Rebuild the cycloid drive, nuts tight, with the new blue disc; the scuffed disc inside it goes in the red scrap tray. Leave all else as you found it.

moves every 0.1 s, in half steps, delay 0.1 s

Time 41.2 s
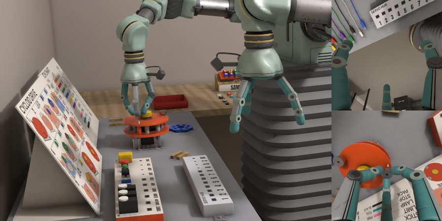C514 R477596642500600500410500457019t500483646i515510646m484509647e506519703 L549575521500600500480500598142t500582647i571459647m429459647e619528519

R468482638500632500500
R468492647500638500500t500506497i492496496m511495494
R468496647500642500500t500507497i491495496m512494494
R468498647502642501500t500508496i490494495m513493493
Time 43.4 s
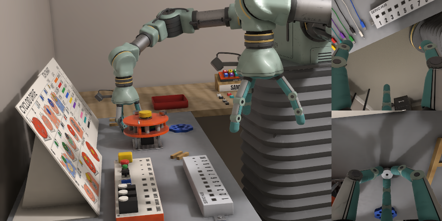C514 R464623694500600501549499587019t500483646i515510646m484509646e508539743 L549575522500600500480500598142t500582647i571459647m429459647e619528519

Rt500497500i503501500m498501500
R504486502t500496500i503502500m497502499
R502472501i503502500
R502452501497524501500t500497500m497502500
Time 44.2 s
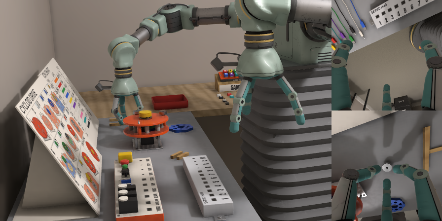C514 R464614694500600500572500570031t500477646i520512646m480512646e508534745 L549575522500600500480500598142t500582647i571459647m429459647e619528519

R506412492500650500500t500499500
R512418481500652500500
R518428464500654500500
R524446449500652500500
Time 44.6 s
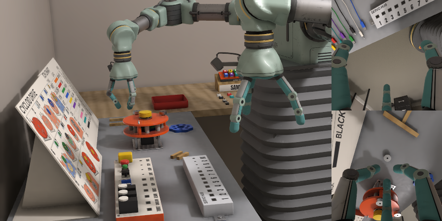C514 R464601692500600500600500496032t500476646i520512646m479512646e509528746 L549575522500600500480500598142t500582647i571459647m429459647e619528519

R530464437500652500500e489512465
R535480428498652499500
R536490424498652499500
R535498423498652499500
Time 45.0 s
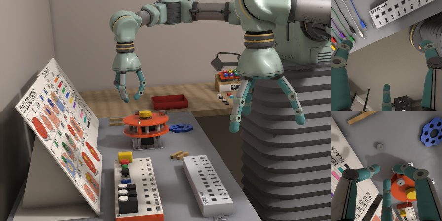C514 R468594683500600500563500423032t500475646i520512646m479512646e507528742 L549575522500600500480500598142t500582647i571459647m429459647e619528519

R535504423500652500500
R529506439500626500500
R520504461500582500500
hold
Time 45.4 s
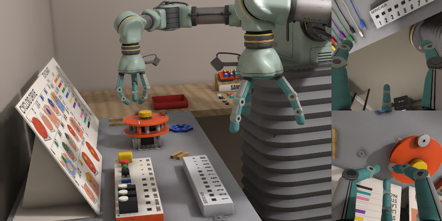C514 R474594671500600500487500401032t500475646i520512646m479512646e505534734 L549575522500600500480500598142t500582647i571459647m429459647e619528519

hold
hold
hold
hold
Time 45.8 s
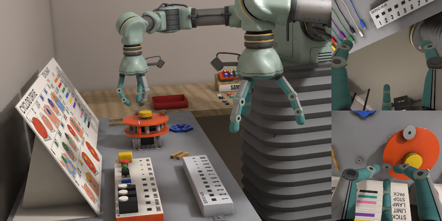C514 R475595668500600500470500405032t500475646i520512646m479512646e505535732 L549575522500600500480500598142t500582647i571459647m429459647e619528519

R501510503 Le491508500
R501522503
R501532503
R501530503
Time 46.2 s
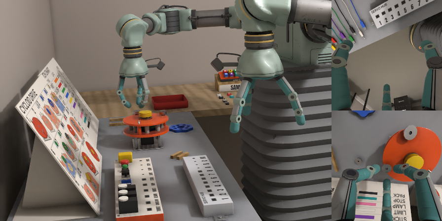C514 R475597668500600500470500404032t500475646i520512646m479512646e505536732 L549575522500600500480500598142t500582647i571459647m429459647e619529519

R504522502
R504512502
hold
hold
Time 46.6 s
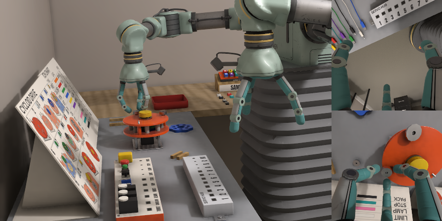C514 R475601668500600500470500404032t500475646i520512646m479512646e505539732 L549575522500600500480500598142t500582647i571459647m429459647e619529519

hold
R501500503t500504500i497498500m504498500
hold
R501502503t500504500m504497500
R501504503500498500500t500504500i497498500m504497500
R501504503500482500500t500504500i497498500
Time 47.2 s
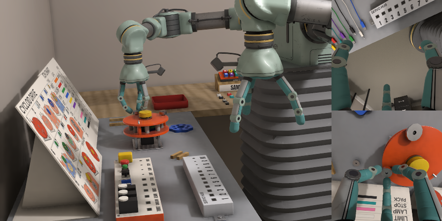C514 R475601668500600500470500404025t500480646i518511646m483510646e505539732 L549575522500600500480500598142t500582647i571459647m429459647e619529519

R503504504500460500500m500500501
R504502502500420500500t500503498i496498498m505497497
R504500502500384500500t500507496i491494495m511494494
R501498503498358499500t500510495i488492493m515492491
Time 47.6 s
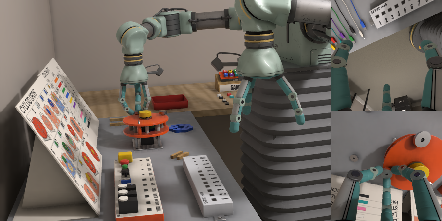C514 R475602668500600500497500400021t500482646i516510646m484509647e505539732 L549575522500600500480500598142t500582647i571459647m429459647e619529519

R501498503498346499500
R501498503500340500500t500511495i487491493m516492491
R502496501500338500500t500512494i485490491m518491490
R502496501500338500500t500513494i483490490m519490489
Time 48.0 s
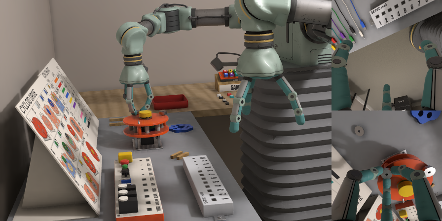C514 R475602668500600500572500431019t500483645i515509645m485508646e505535732 L549575522500600500480500598142t500582647i571459647m429459647e619529519

R502496501500338500500
R501496503498340499500
R502496501498340499500
R502496501500340500500
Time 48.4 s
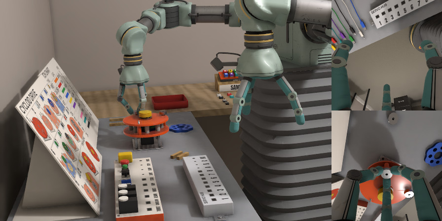C514 R475602668501600500599499513018t500483645i515509645m485509646e505530731 L549575522500600500480500598142t500582647i571459647m429459647e619529519

R502496501499338502500
R504496502500338500500
R503496504500338500500
R503496504500338500500
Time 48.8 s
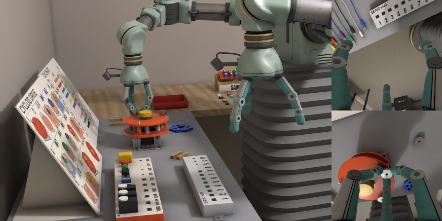C514 R475602668500600501552499585018t500483645i515509645m485509646e505527730 L549575522500600500480500598142t500582647i571459647m429459647e619529519

R503496504500338500500
R503496504500338500500
R503496504500340500500
R503498504500340500500
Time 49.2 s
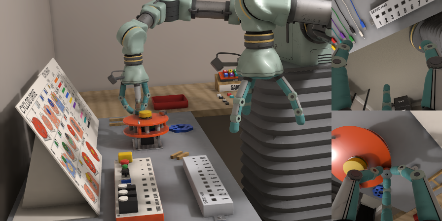C514 R475602668500600500467499594018t500483645i515509645m485509646e505524729 L549575522500600500480500598142t500582647i571459647m429459647e619529519

R503496504500338500500
R501496503500338500500
R501498503500338500500
R501496503500338500500
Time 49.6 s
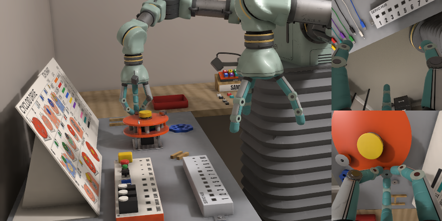C514 R475602668499600500406500533018t500483645i515509645m485509646e505521729 L549575522500600500480500598142t500582647i571459647m429459647e619529519

R501496503500346500500
R501496503500388500500
R501498503500436500500
hold
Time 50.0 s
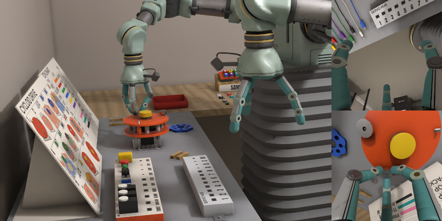C514 R475602668500600500409500459018t500483645i515509645m485509646e506520728 L549575522500600500480500598142t500582647i571459647m429459647e619529519

hold
hold
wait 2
R501492503t500507497i491495496m510494495
R501488503500508500500t500501500i499500500m501500500
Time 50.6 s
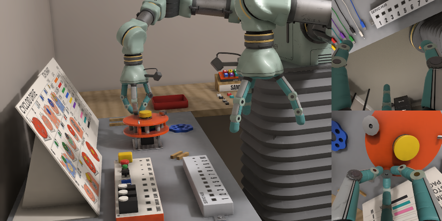C514 R475602668500600500412500453018t500483645i515509645m485509646e506519728 L549575522500600500480500598142t500582647i571459647m429459647e619529519

R501486503500550500500t500498500i501501500m499501500
R503488504500596500500t500497500i502501500m498501500
R504492502500634500500t500497499i502501499m497501499
R504496502500652500500
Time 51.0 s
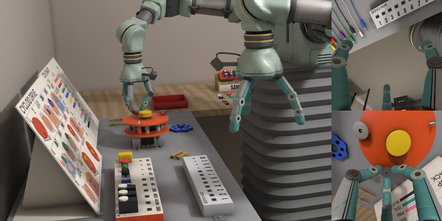C514 R474600669500600500402500482023t500480646i517510646m484510646e506519728 L549575522500600500480500598142t500582647i571459647m429459647e619529519

R502498501500658500500t500498500i502501500m496502500
R501498503500660500500t500498501i502501501m497502501
R503498504500660500500t500498501i502501501
R504498502499660502500i502501501
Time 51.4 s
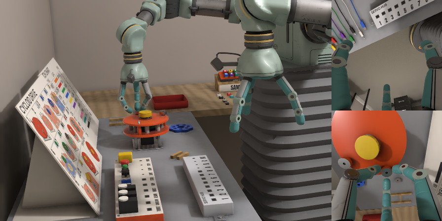C514 R475600668500600500422500563029t500477646i519511646m480511646e506521729 L549575522500600500480500598142t500582647i571459647m429459647e619529519

R504498502500660500500t500499500
R504498502500660500500m499500500
R501498503500662500500
R501498503500662500500
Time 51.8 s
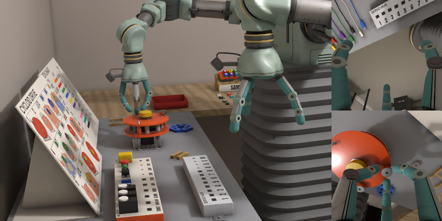C514 R475600668500600500499500600031t500476646i520512646m479512646e505523729 L549575522500600500480500598142t500582647i571459647m429459647e619529519

R501498503500662500500
R503498504500660500500
R501498503500660500500
R502498501500660500500
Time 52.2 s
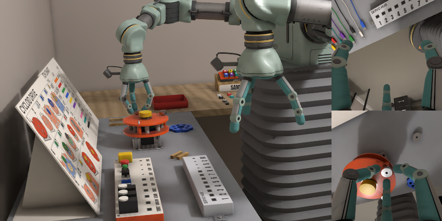C514 R475601668501600500577500563032t500476646i520512646m479512646e505525730 L549575522500600500480500598142t500582647i571459647m429459647e619529519

R502498501500660500500
R504498502500660500500
R503498504502660501500
R503498504500660500500e496536498
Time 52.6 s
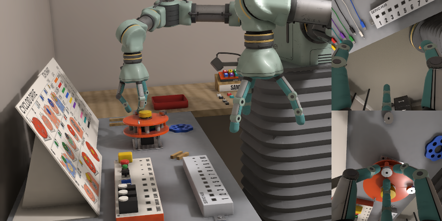C514 R475600668500600500598500480032t500476646i520512646m479512646e505529731 L549575522500600500480500598142t500582647i571459647m429459647e619529519

R501498503500660500500
R501498503500662500500
R501498503500662500500
R504498502500654500500
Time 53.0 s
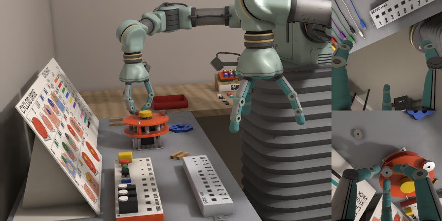C514 R475601668500600500547500412032t500476646i520512646m479512646e505534732 L549575522500600500480500598142t500582647i571459647m429459647e619529519

R504498502500612500500
R504498502500564500500
hold
hold
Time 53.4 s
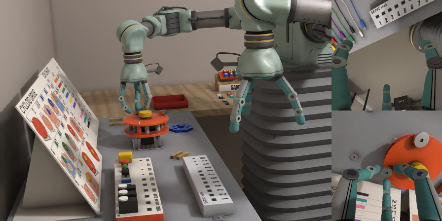C514 R475601668500600500489500401032t500476646i520512646m479512646e505537732 L549575522500600500480500598142t500582647i571459647m429459647e619529519

hold
hold
Rt500504500i496498500m504498500
R501500503
R501502503t500504500i496498500m504498500
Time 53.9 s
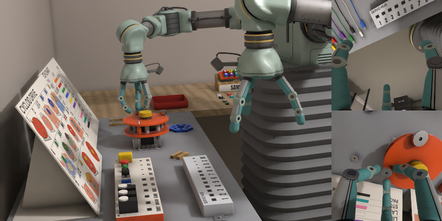C514 R475601668500600500488500401031t500477646i520511646m479512646e505538732 L549575522500600500480500598142t500582647i571459647m429459647e619529519

R501504503500496500500t500504500i496498500m504498500
R502504501500482500500t500502500i497498499m503498499
R502504501500460500500t500507497i490494495m510494495
R502502501500422500500t500511495i486492492m514492492
